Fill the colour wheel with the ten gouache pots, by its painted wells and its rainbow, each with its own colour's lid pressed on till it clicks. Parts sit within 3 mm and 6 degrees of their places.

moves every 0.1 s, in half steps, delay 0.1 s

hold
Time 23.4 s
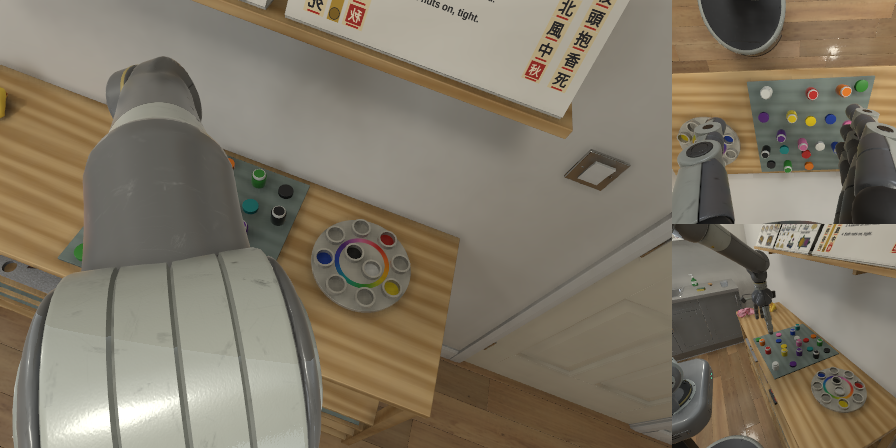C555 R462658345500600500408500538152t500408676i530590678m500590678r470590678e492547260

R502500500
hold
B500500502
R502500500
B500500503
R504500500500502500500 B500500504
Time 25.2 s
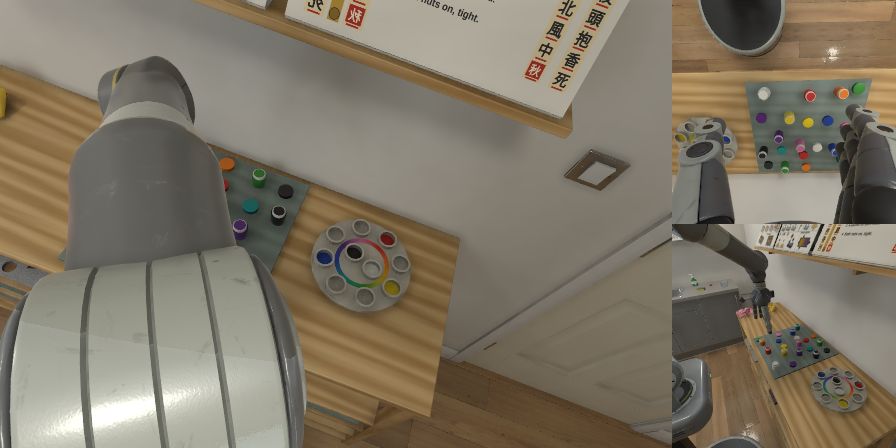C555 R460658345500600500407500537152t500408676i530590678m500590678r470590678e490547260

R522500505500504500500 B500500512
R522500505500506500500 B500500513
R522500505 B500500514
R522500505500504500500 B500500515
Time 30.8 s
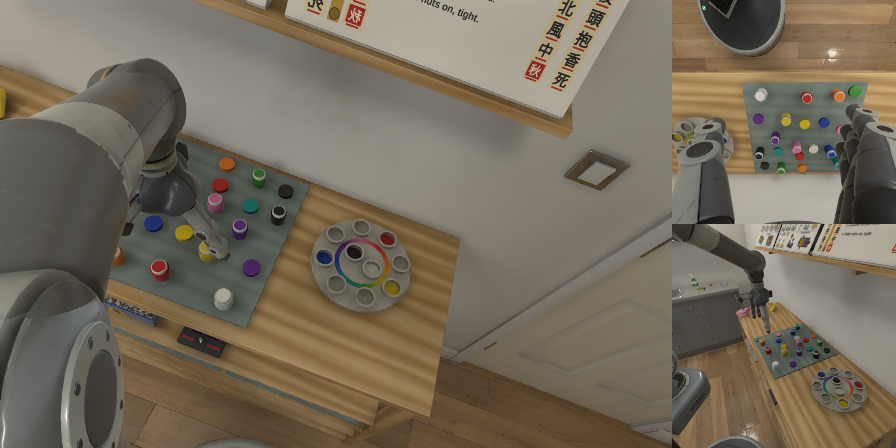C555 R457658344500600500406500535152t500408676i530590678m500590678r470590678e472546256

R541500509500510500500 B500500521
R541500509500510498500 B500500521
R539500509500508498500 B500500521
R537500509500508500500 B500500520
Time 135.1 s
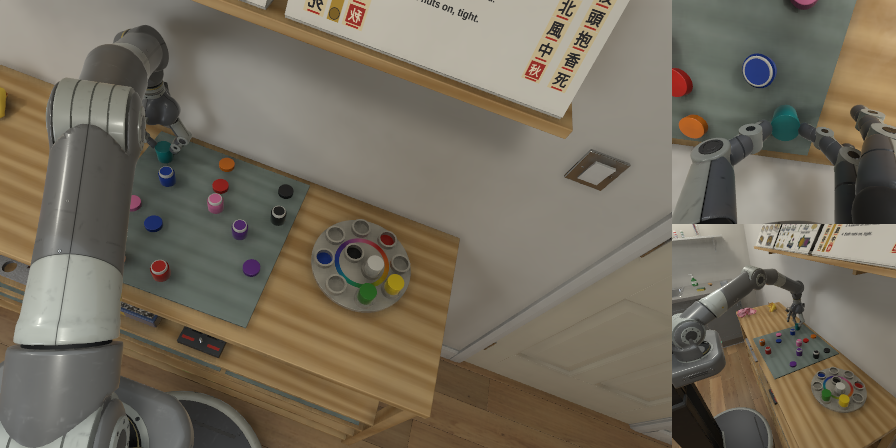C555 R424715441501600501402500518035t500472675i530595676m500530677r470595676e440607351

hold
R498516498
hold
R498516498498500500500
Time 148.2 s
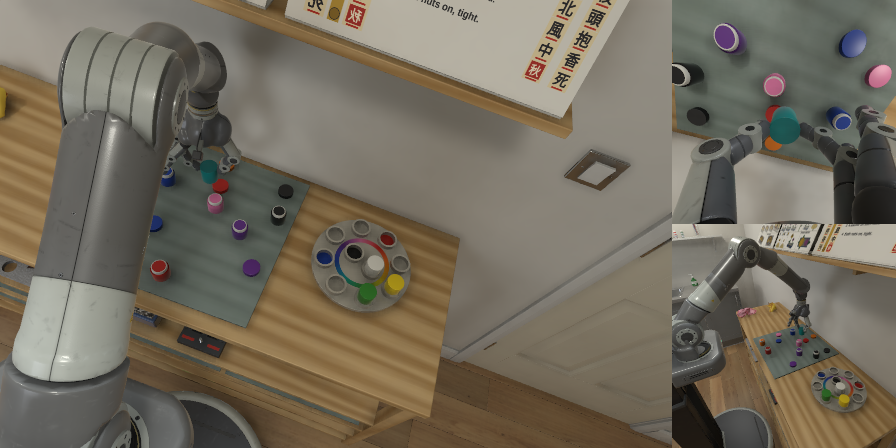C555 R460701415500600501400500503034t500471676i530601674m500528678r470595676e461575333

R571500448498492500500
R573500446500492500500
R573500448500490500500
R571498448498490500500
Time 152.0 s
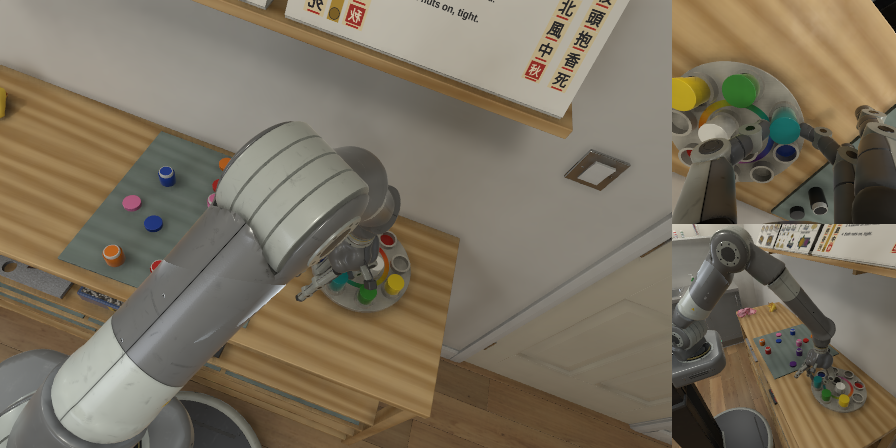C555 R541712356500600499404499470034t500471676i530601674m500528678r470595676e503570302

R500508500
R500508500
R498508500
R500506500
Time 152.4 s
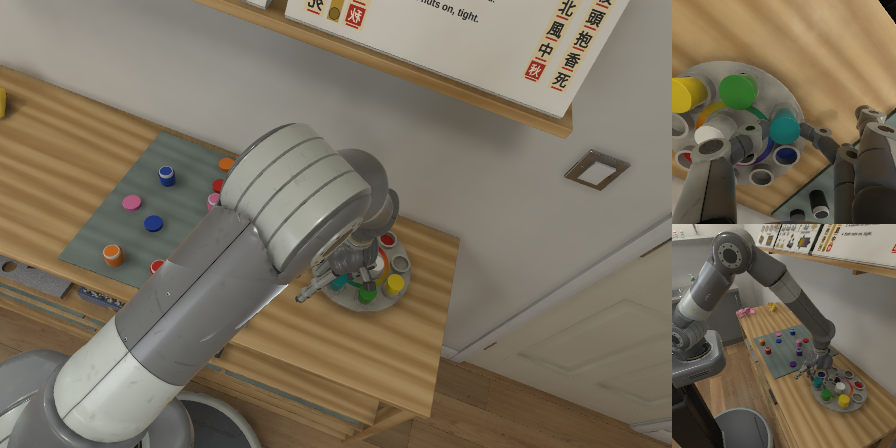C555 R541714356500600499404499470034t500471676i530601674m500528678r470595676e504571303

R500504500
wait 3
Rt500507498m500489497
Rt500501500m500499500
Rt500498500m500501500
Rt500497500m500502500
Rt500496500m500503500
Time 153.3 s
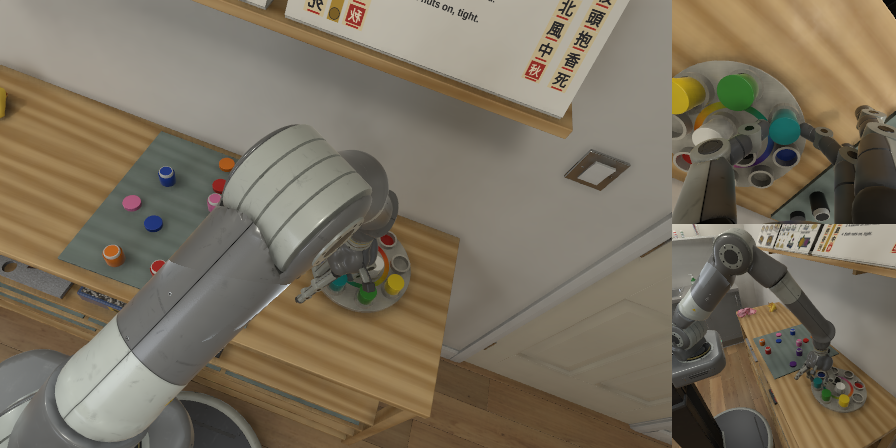C555 R541714357500600499404499470037t500469676i530601674m500530678r470595676e504571303

Rt500492500i500507496m500507500r500508496
Ri500513491r500519490
Rt500495500i500517488m500504500r500520488
Ri500516488r500518488
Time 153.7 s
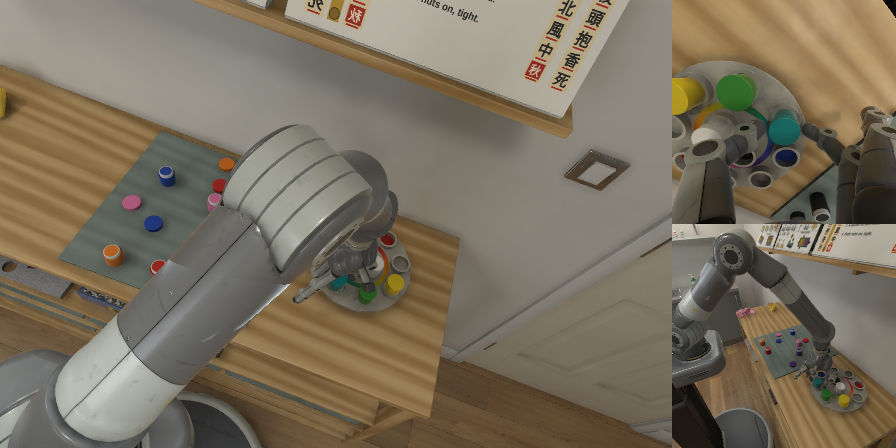C555 R541715357500600499404499470050t500462676i530609669m500536678r470608670e504571304

Ri500512491r500512490
Ri500507494r500509493
Ri500503497
Ri500501499
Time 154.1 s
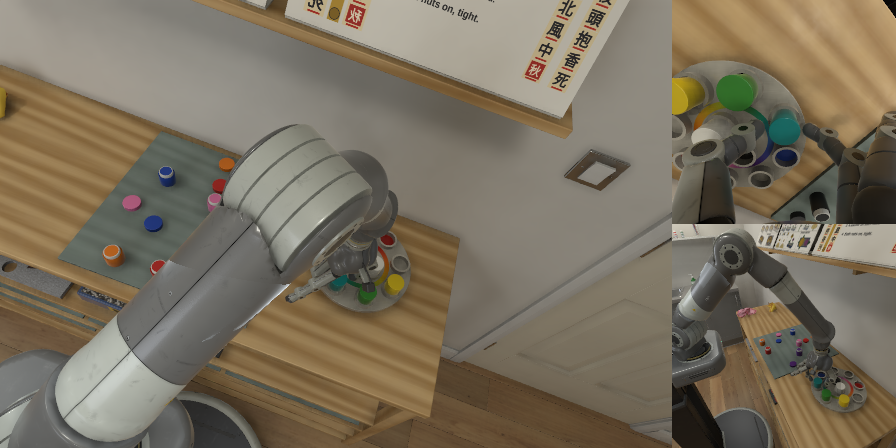C555 R541715357500600499404499470052t500461676i530623659m500536678r470623658e504571303

hold
Ri500503497
R500496500i500504496
R500490500r500500499
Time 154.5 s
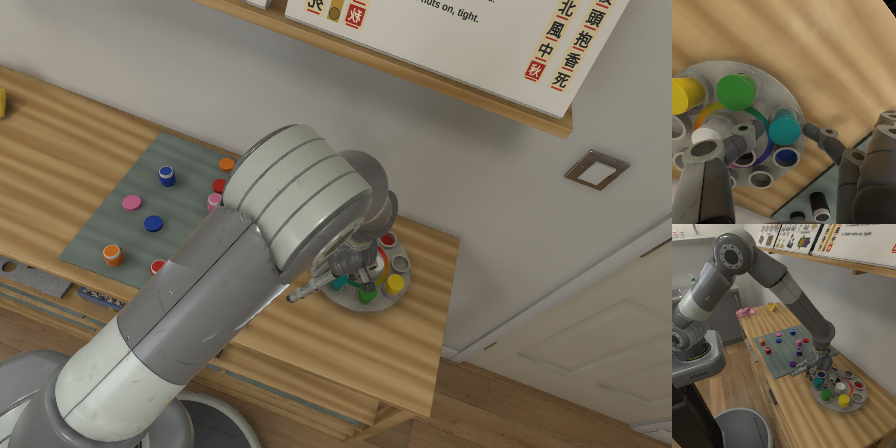C555 R541714357500600499404499470052t500461676i530621660m500536678r470624657e504571303

R500480500i500503497
R498468500500500502500r500501499
R494458503
R488452515i500503497
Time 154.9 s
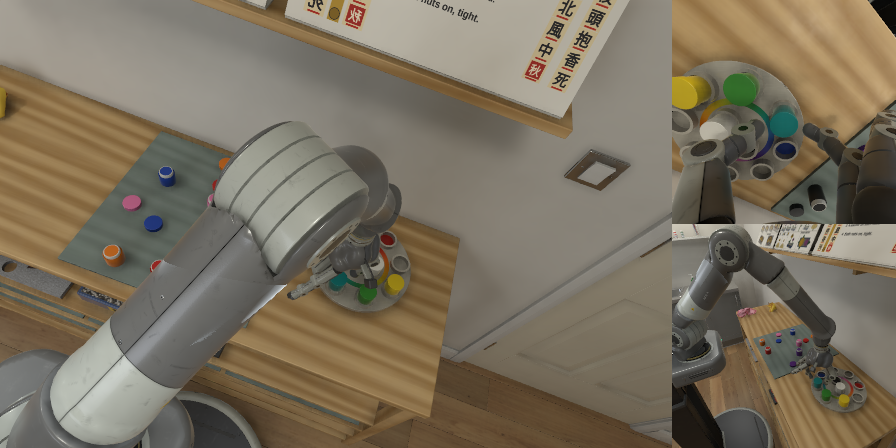C555 R541709357499600499404499470052t500461676i530620661m500536678r470625657e503569302

R470464533500502500500
R451482554502506500500i500503497
R439496567502512500500i500503497
R435500573502516498500i500503497
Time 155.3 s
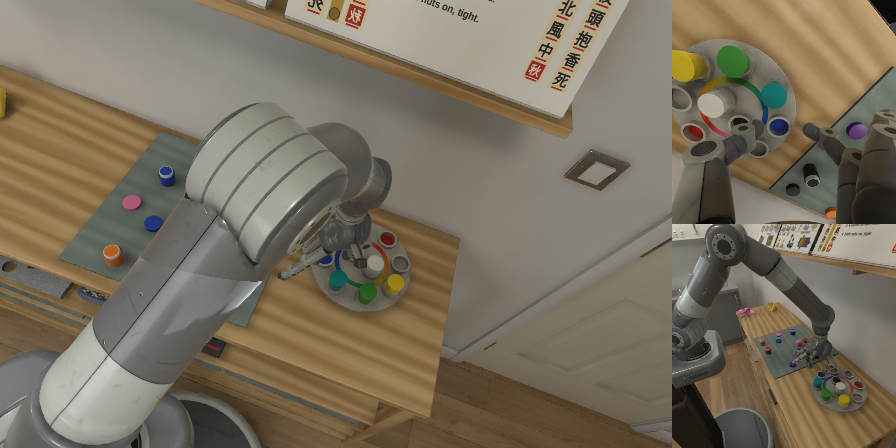C555 R533702366499600501404499474052t500461676i530618663m500536678r470625657e498566302

R433500574504518498500i500503497
R431500574506518501500
R433502572506516501500
R435500573504516498500
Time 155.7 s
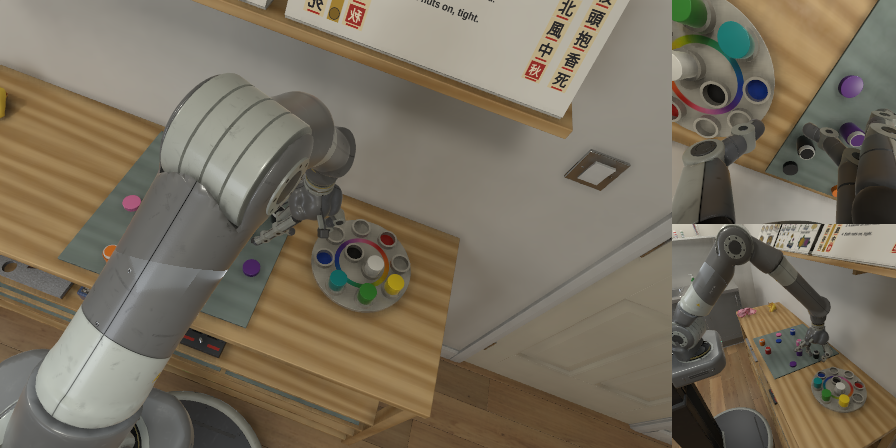C555 R518703382500600503401500487052t500461676i530616665m500536678r470625657e491567311

R433498574504518498500i500506495
R433498574506518501500
R433500572506516501500e459514539
R433500574506516499500i500505496
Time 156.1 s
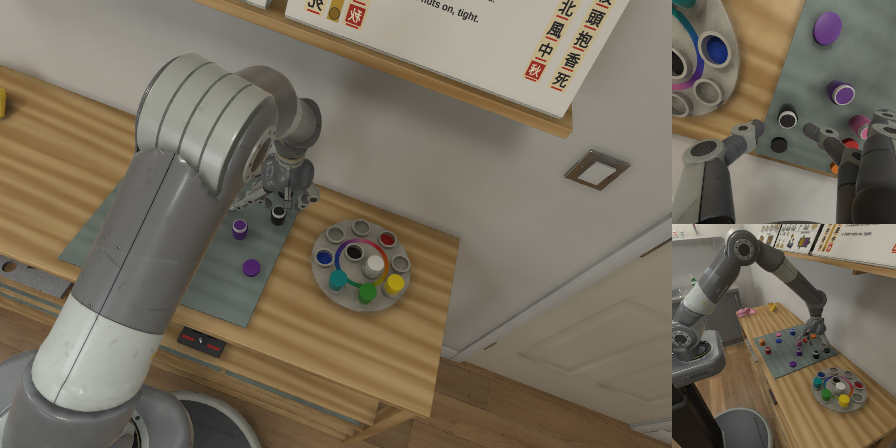C555 R503703398501600506400501501052t500461676i530618663m500536678r470625657e483570320

R430498576504518498500i500505496
R433498574504518498500i500505496
R435500573506518499500i500504496
R433498572506516501500
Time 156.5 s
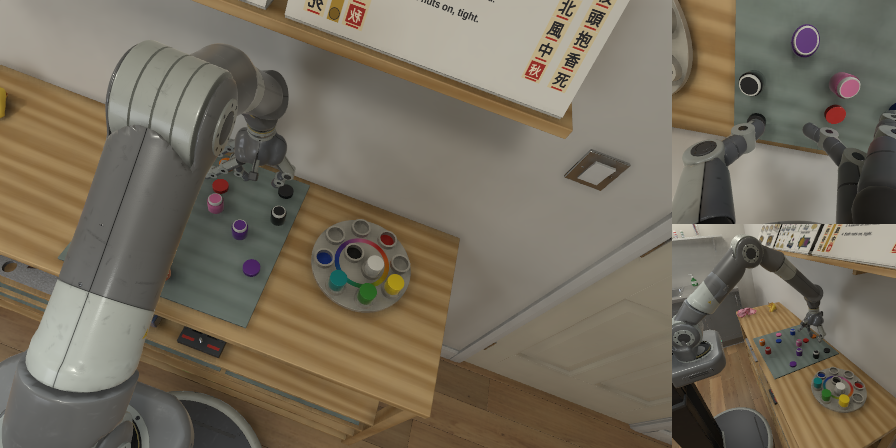C555 R488702415503600509401501515052t500461676i530623659m500536678r470625657e473575329

R431500572506516501500i500503497
R433500572506518499500
R435504571504514498500i500503497
R437510567i500504496
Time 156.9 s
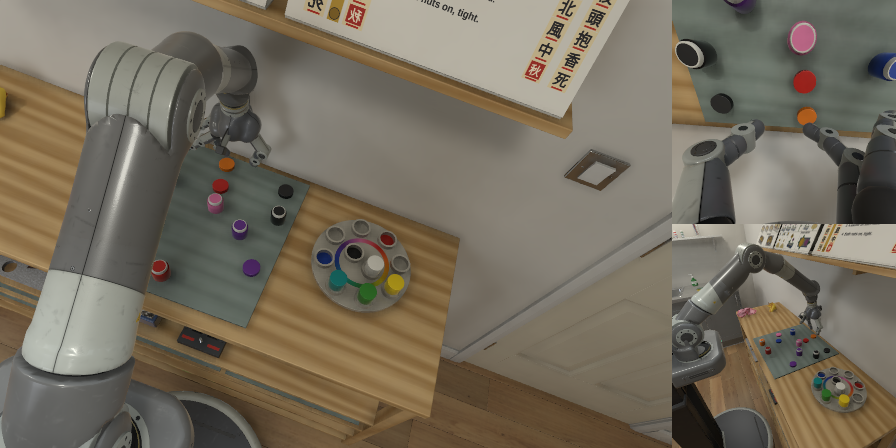C555 R472702432504599512404501528052t500461676i530622659m500536678r470625657e463582337

R452528551502502500500
R475548525i500503497
R493556507
R500548500
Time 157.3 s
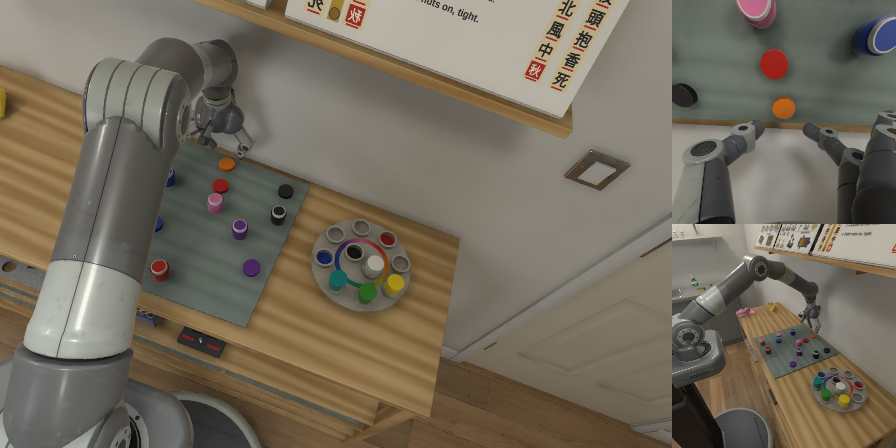C555 R464710440505599512405501530052t500461676i530621660m500536678r470625657e457593345

R500536498
R500524498i500503497
R502512500
hold
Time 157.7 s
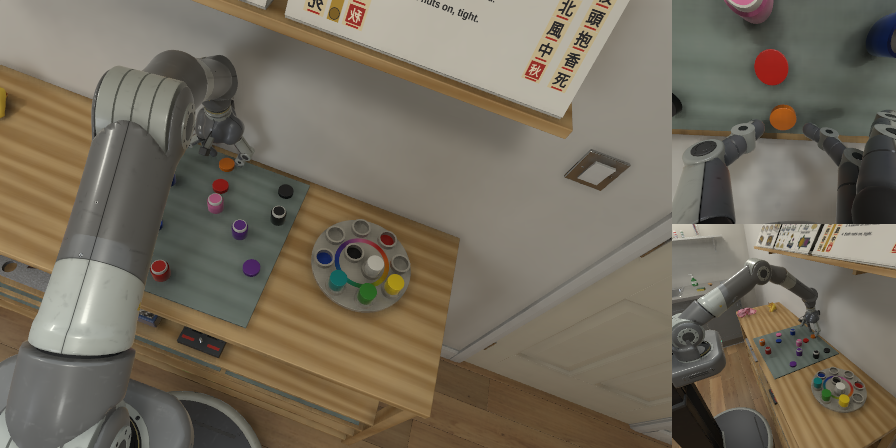C555 R464717440505599513405501530052t500461676i530620661m500536678r470625657e458597347

R500500500i500503497
hold
Ri500503497
Ri500503497
Ri500503497
R500502500i500504496
R500506500
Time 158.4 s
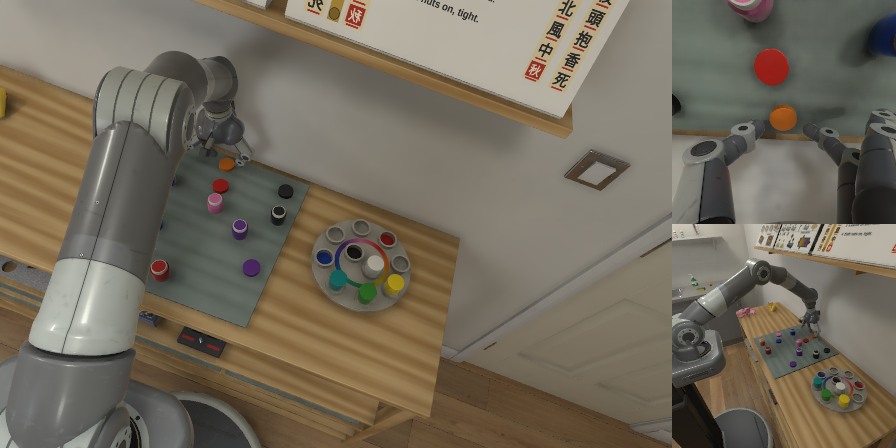C555 R464718441505599513405500530052t500461676i530616665m500536678r470625657e458597347

R500510500i500506495
R500514498
R500514498
R500514498i500505496
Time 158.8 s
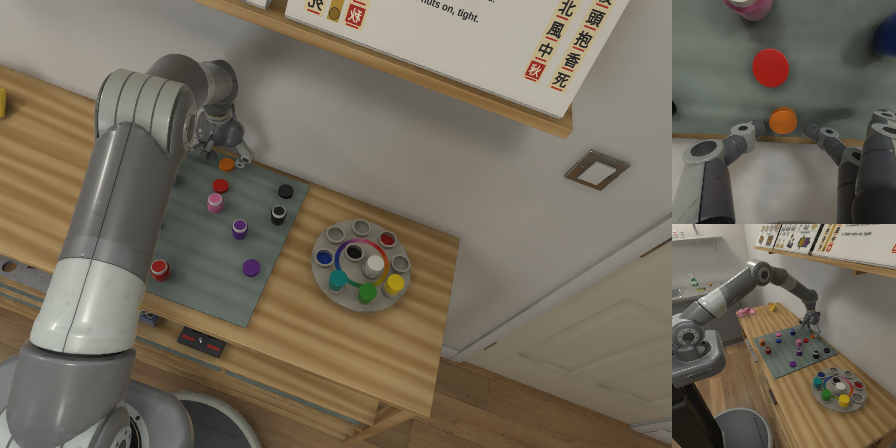C555 R464720440505599513405500530052t500461676i530617663m500536678r470625657e458598348

R500512500i500505496
R500508502i500505496
R500504502i500505496
hold
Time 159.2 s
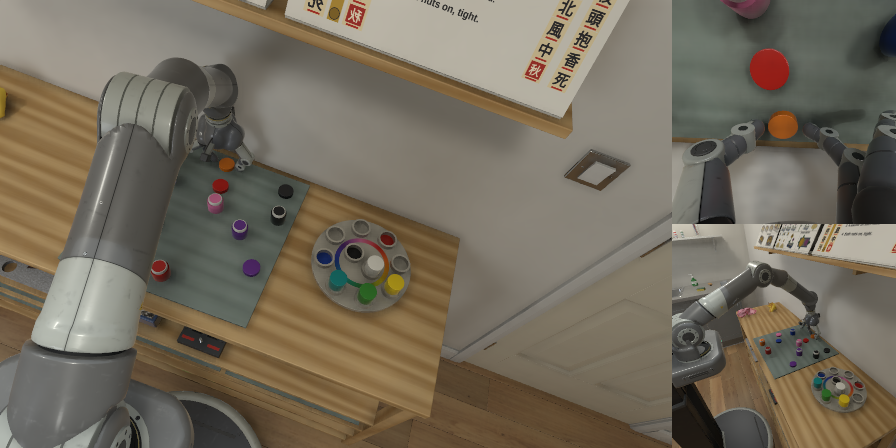C555 R464722441505599513405500530052t500461676i530622659m500536678r470625657e458600348

hold
Rt500505500m500495500
hold
Rt500505500
Rt500505500m500496500
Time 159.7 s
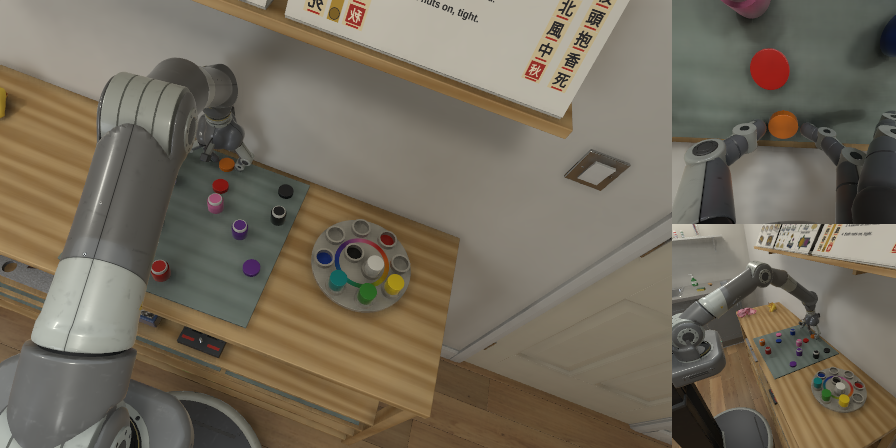C555 R464722441505599513405501530045t500464676i530623659m500532678r470625657e458600348

R500502500t500505500m500496500
Rt500505500m500496500
Rt500505500m500496500
Rt500502500m500498500
Rt500504498i500499500m500494498r500496503
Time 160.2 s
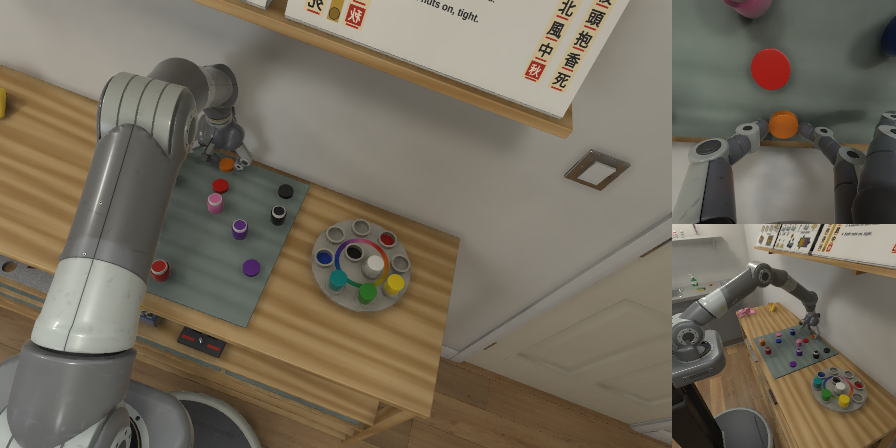C555 R464722441505599513405501530038t500468676i530623659m500529678r470625657e458600348

Rt500506498i500494505m500491497r500493506
Ri500491507r500493506
R500498500t500507498i500493506r500492506
R500494500i500495504r500492506
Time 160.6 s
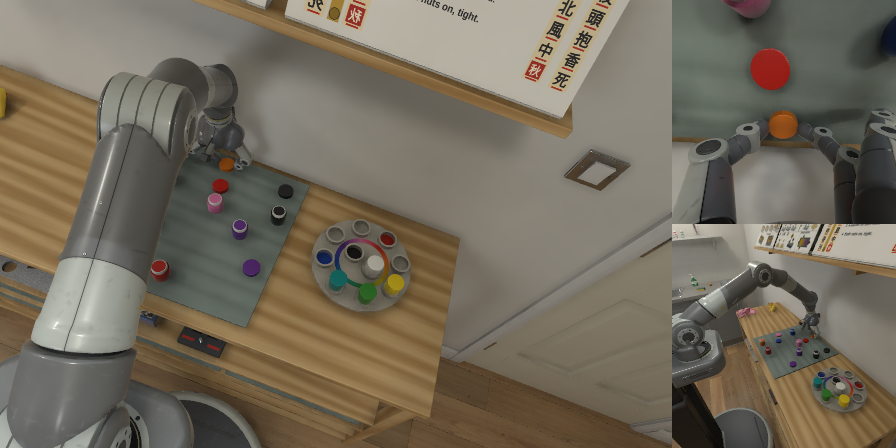C555 R464722441505599513405501530037t500468676i530613667m500528677r470618662e458600348

R500488500t500506499i500498502r500492506
R500478498r500492505
R500468498i500498501r500492505
R500458500i500497502r500492505
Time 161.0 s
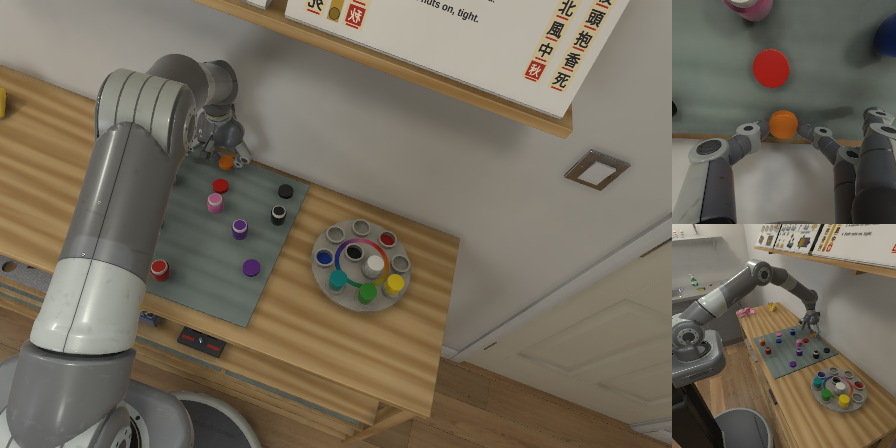C555 R464719440505599513405500530036t500468676i530609670m500528677r470608669e458598348

R497454496i500495503r500492505
R493450489
R481460472
R468480452
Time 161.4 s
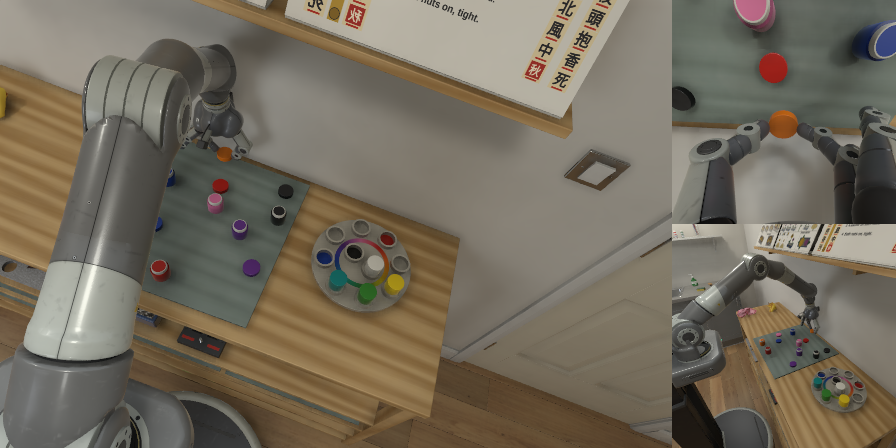C555 R463709439505599514405500530036t500468676i530604672m500528677r470600675e457592344

R456496434500502500500i500498501
R454498428
R455498426498502500500e466452466
R454500428498504500500i500498501
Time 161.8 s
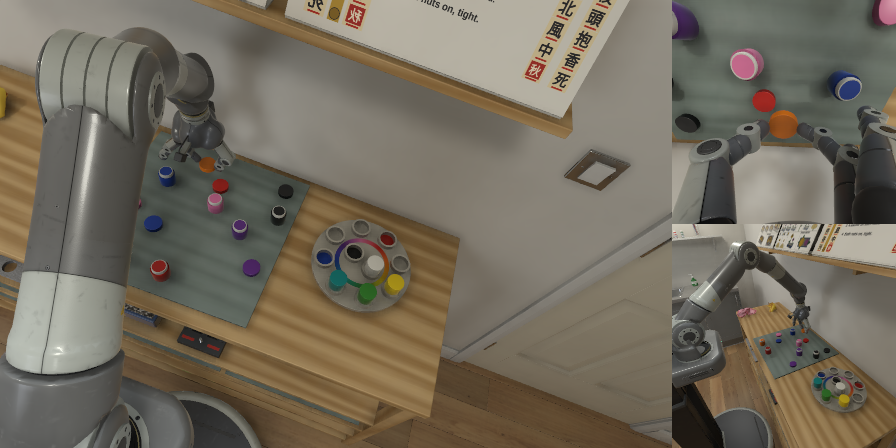C555 R453707424505599514405500531036t500468676i530602673m500528677r470599675e453580337

R452502428498504500500
R452500428
R454500428500502500500i500498501
R455500426500504500500
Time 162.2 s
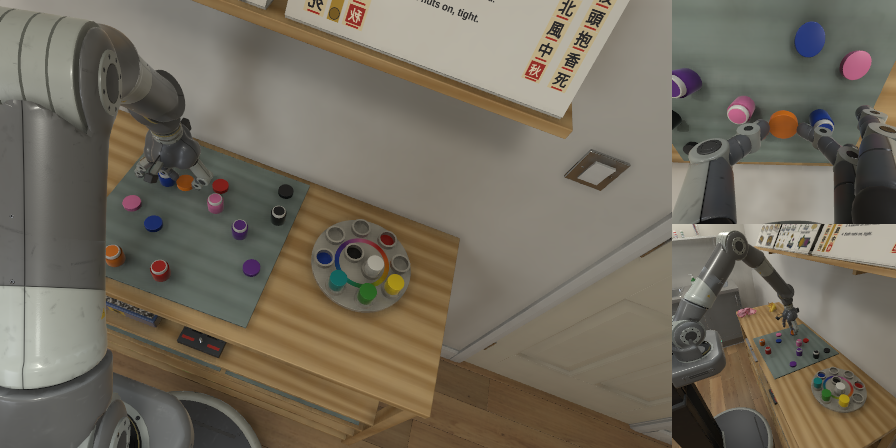C555 R443707408505599514406500533036t500468676i530601674m500528677r470599675e446570329

R453500426498504500500
R453500426
R454502428498502500500
R455500426
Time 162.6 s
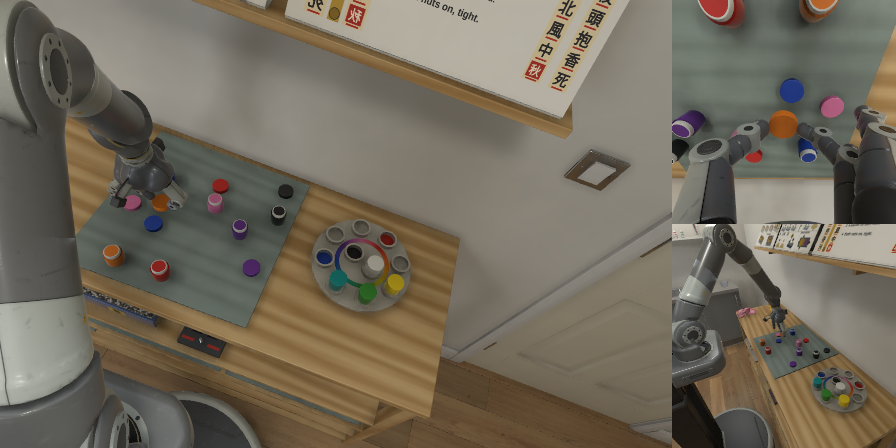C555 R433708391506599513407500536036t500469676i530600675m500528677r470599675e440563321

R454500428498502500500
R454500432498504500500
R457500436
R463500443
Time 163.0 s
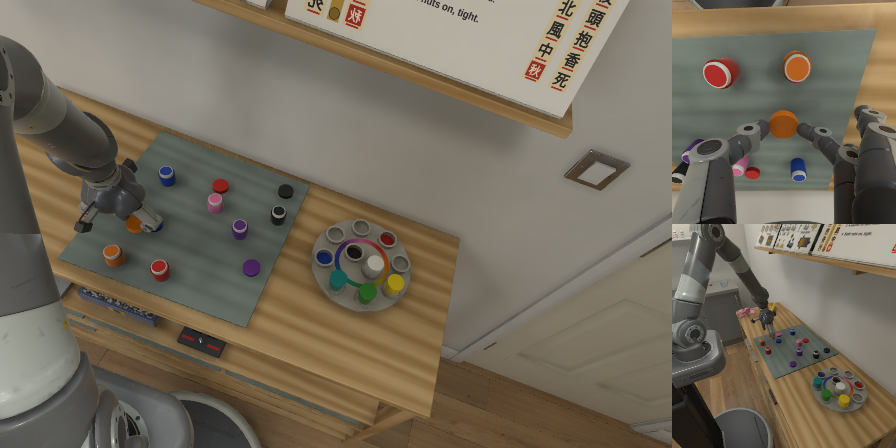C555 R422708376506599513407501538036t500469676i530600675m500528677r470599675e433558313

R468500450500502500500
R473500456
R478502465
R483506474
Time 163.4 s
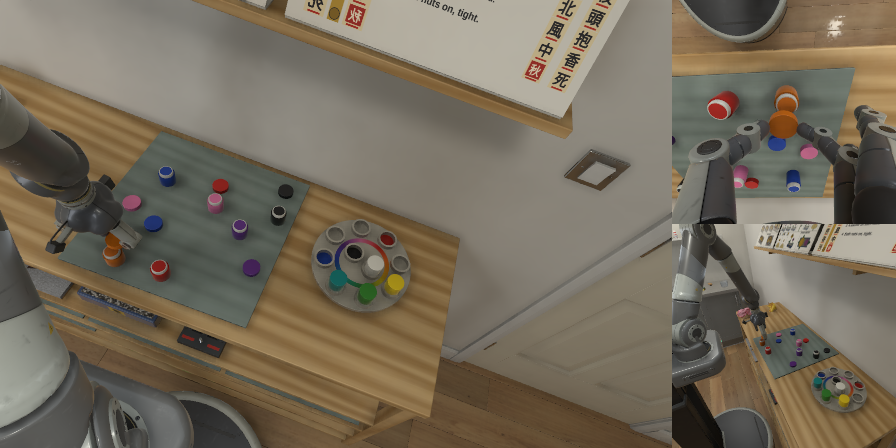C555 R416708365506599513408501539036t500469676i530600675m500528677r470599675e428555307

R490510481
R495510491
R498508498
hold
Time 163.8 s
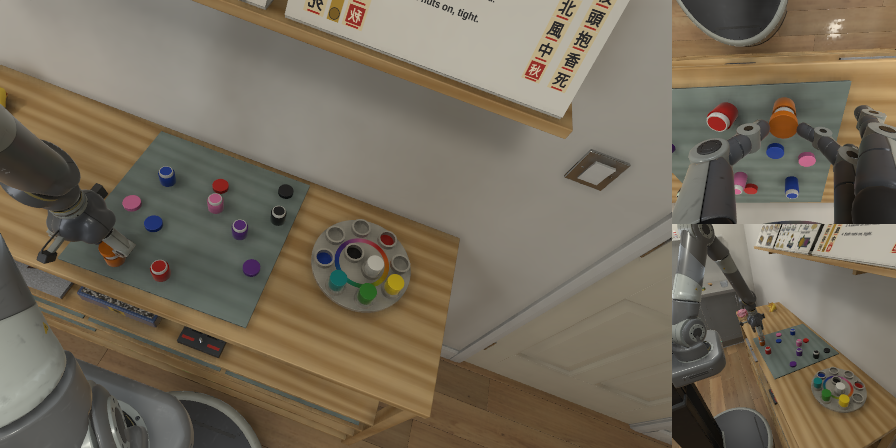C555 R414710362506599513408501539036t500469676i530600675m500528677r470599675e426555306

hold
hold
R500502500
R500506500
R500508500
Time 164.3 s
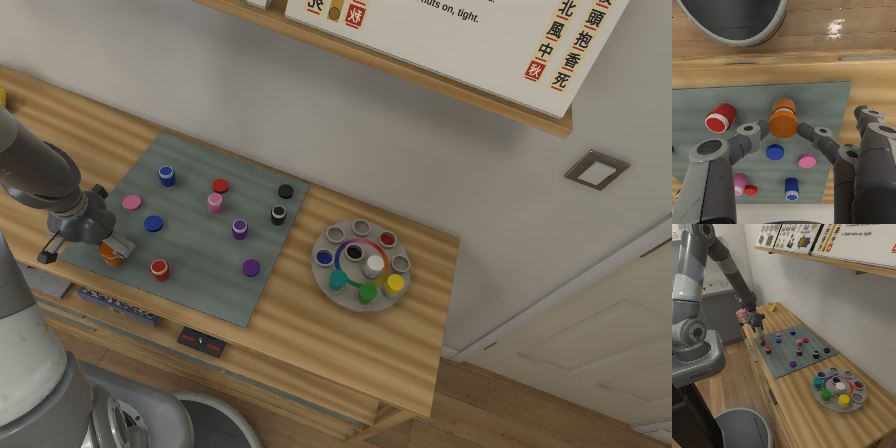C555 R414710362506599513408501539036t500469676i530600675m500528677r470599675e426556306

R500508500
R500508500
R500508500
R500508500
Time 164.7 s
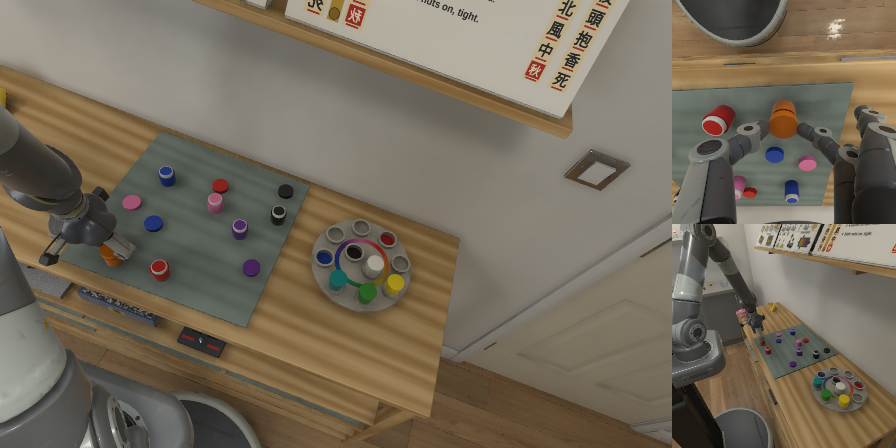C555 R414712362506599513408501539036t500469676i530600675m500528677r470599675e425557308

R500506500
R500506500
R500506500
R500506500
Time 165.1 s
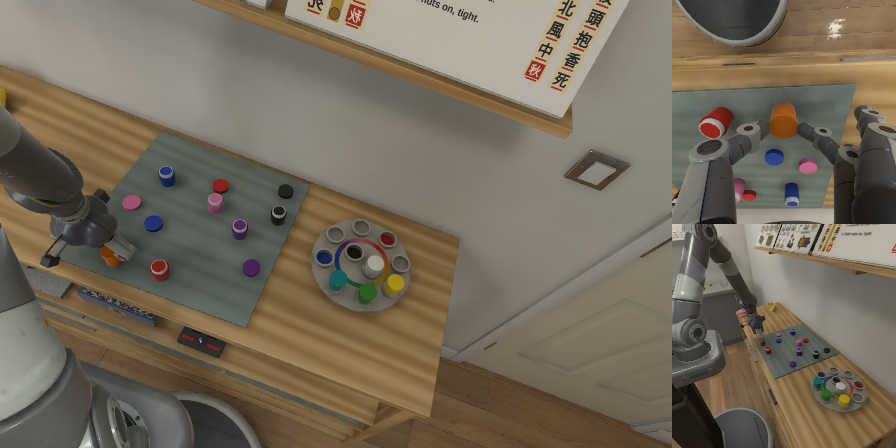C555 R413714362506599513408501539036t500469676i530600675m500528677r470599675e424558309

hold
R500506500
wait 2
Rt500508498m500488498r500501499
R500506498t500516495i500502499m500478493r500503498
R500508498t500524491i500501499m500466486r500502498
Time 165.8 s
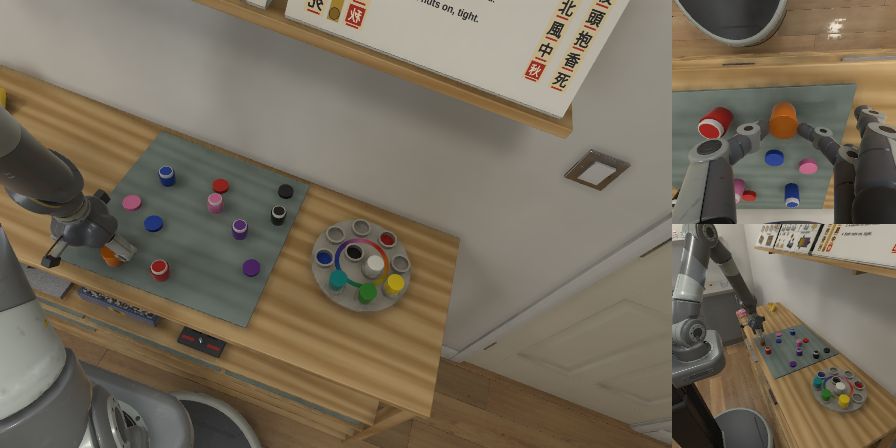C555 R414714362506599513408501539036t500469676i530600675m500528677r470599675e424558309

R500510500t500524491i500500499m500465485r500499500
R500510500i500499500r500496502
R500512500i500496502m500465486r500495502
R500514500i500495502
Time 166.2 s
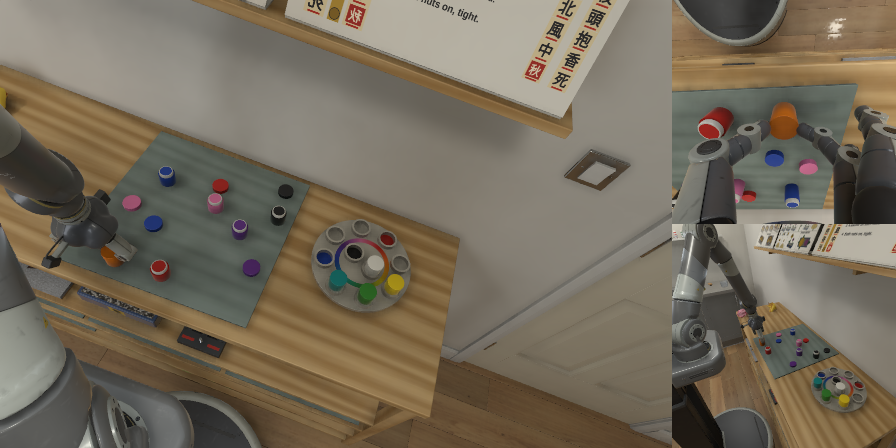C555 R414714362506599513408501539034t500470675i530600674m500527677r470599675e424558309

R498516500
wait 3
R500512500
R498508500
R498506498
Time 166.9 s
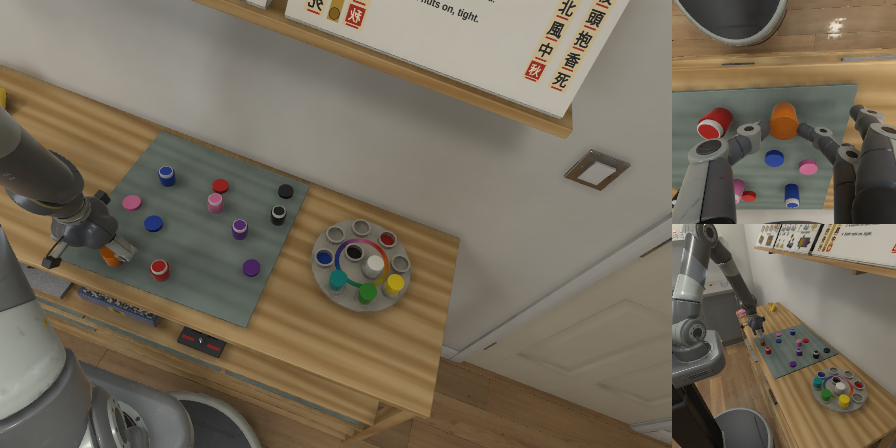C555 R414715362506599513408501539034t500470675i530595676m500527677r470595676e424558310

R500504498
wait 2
Rt500518494m500473490r500499500
Rt500506499m500490498r500499500
Rt500499500m500501500r500501500
Rt500498500m500502500r500501500
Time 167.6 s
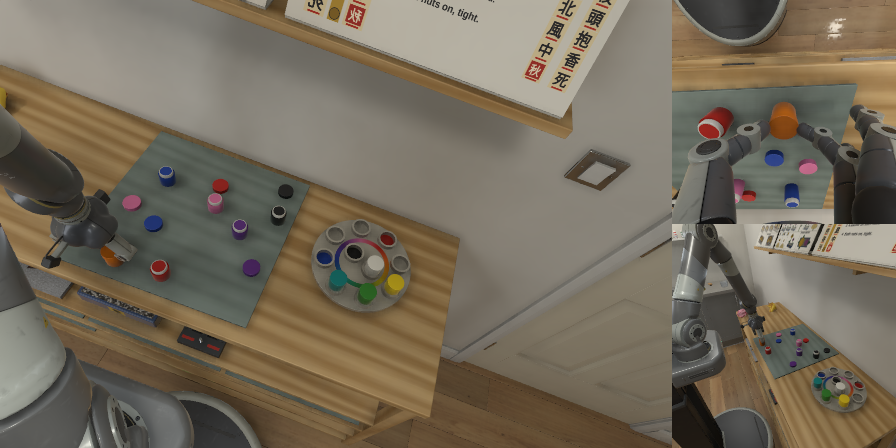C555 R414714362506599513408501539036t500469675i530595676m500528677r470594676e424558309

Rt500497500m500503500
Rt500497500m500502500
Rm500502500
R500500500m500501500
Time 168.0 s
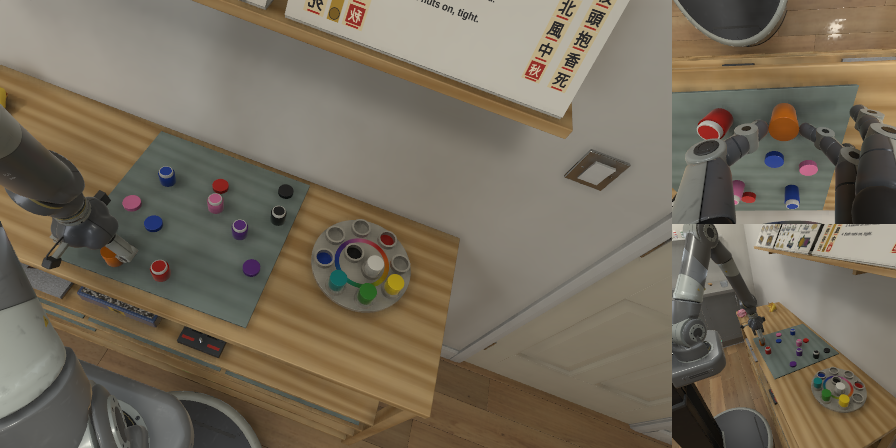C555 R414715362506599513408501539043t500466675i530595676m500531678r470596676e424559310

Rt500499500i500514493m500502500r500514493
R500502500t500499500i500517491m500502500r500517491
R500504500i500520488r500516490
R500506500t500499501i500517488r500515489
Rt500499501i500513490r500513490
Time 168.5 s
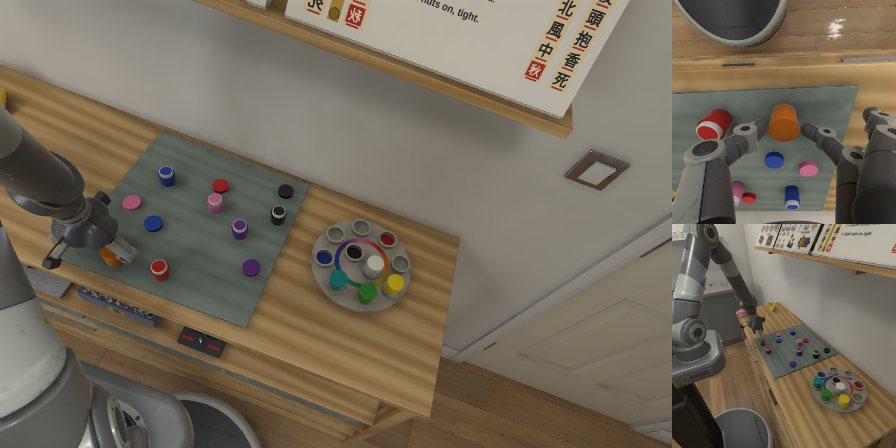C555 R414715362506599513408501539046t500465675i530610668m500533678r470611668e424559310

R500502500i500508493m500501500
Ri500504496r500505496
Ri500502498
Ri500502499
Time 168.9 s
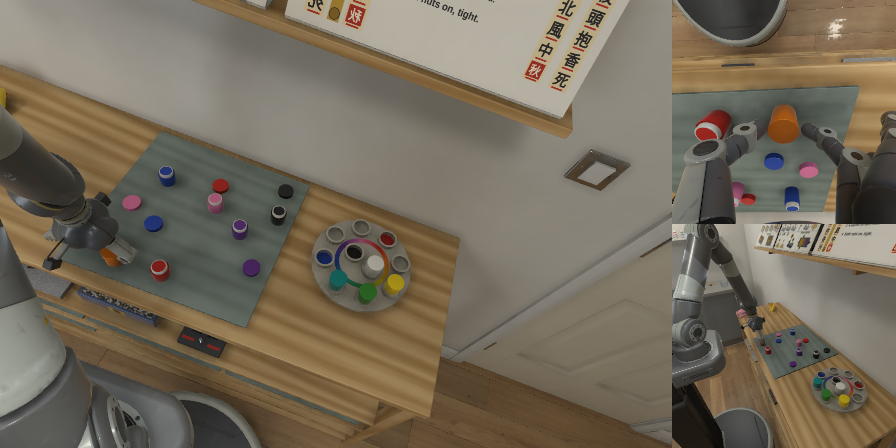C555 R413716362506599513408501539047t500464676i530623658m500534678r470623658e423559310

Rt500505500m500497501r500501499
Rm500496501
Rt500505500m500495500
Rt500505500m500494500
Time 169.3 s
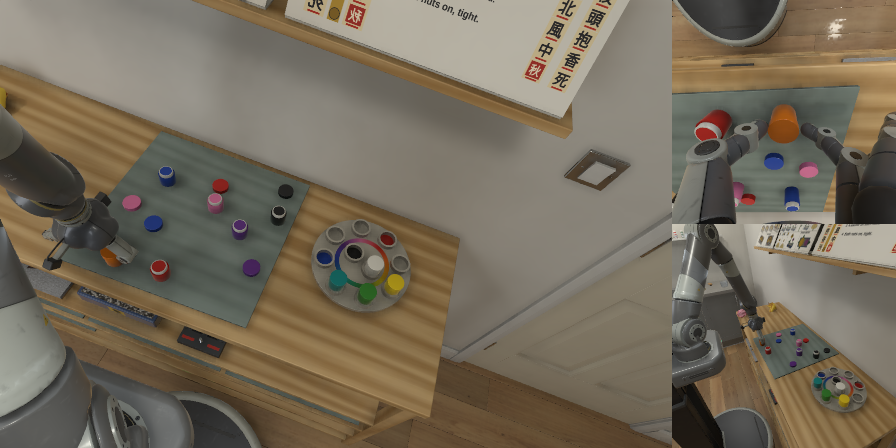C555 R413716362506599513408501539043t500466676i530625656m500533678r470624657e423559310

Rt500505500m500494500
Rt500503499m500496499
Rt500507497i500497503m500489496r500495504
Rt500512496i500493506m500481493r500493506
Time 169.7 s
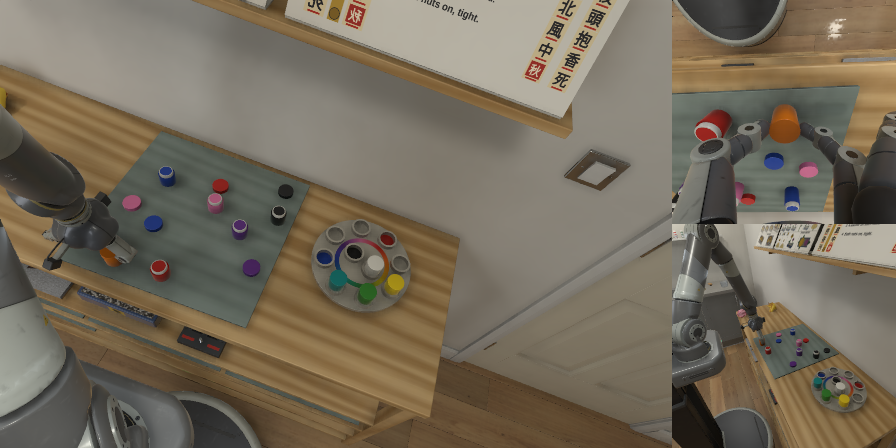C555 R413716362506599513408501539037t500469676i530625657m500530679r470625657e423559310

Rt500513496i500491508m500479493r500493506
Rt500514496i500492506m500479493r500492506
Ri500492506r500492506
Rt500513496i500492506r500492506
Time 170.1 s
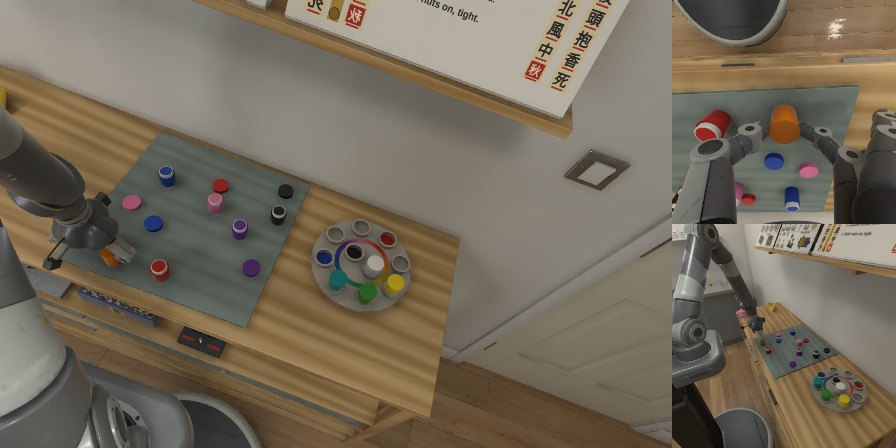C555 R413716362506599513408501539034t500471675i530615665m500528678r470615664e423559310

Ri500492505r500492505
Ri500493505r500492505
Ri500496502r500492505
R500498500i500496502r500492505
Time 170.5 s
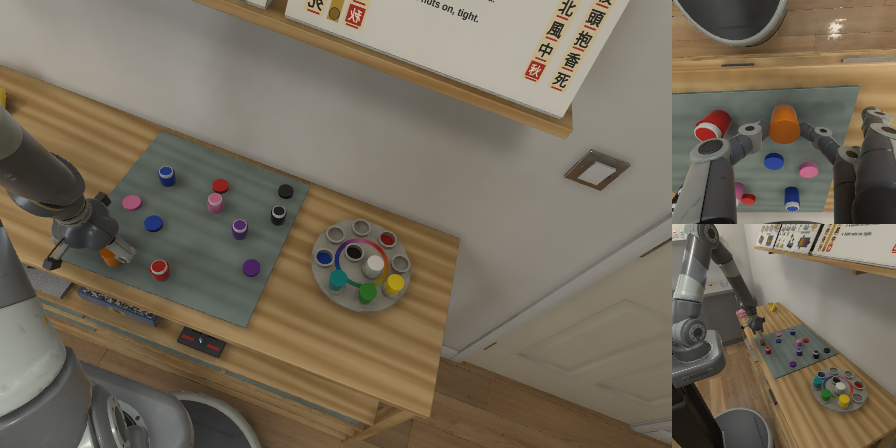C555 R413716362506599513408501539034t500471675i530607671m500528678r470606671e423559310

R500494500i500500499
R500490500
R500488500
R502486500
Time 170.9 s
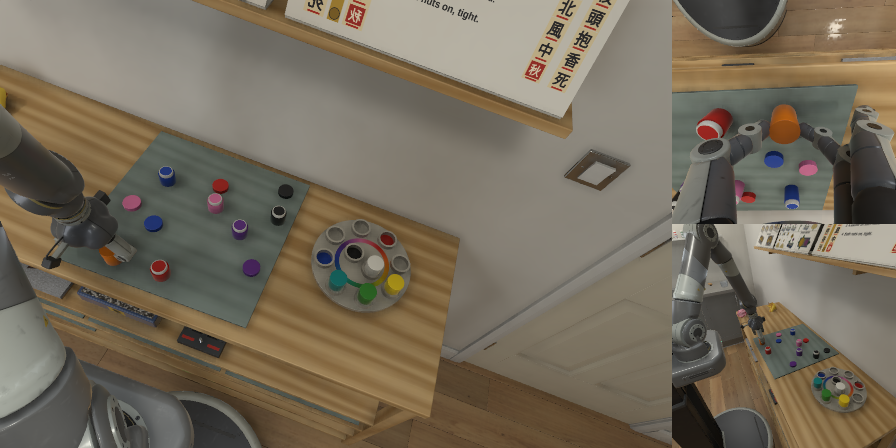C555 R413715362506599513408501539034t500471675i530601675m500528678r470599675e424559310

R502480500
R500478500
R500476498
R500476498
